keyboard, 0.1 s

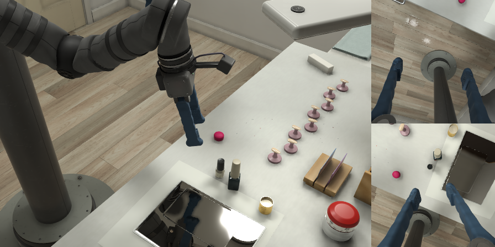R 19 555 612, 21 98 -3, -9 -1 -100, 55. L -56 454 896, 0 100 0, -45 0 -89, 124. Camera 703, 0 66 75, 100 0 0

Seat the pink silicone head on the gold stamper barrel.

R> d11 f3 w19 l1
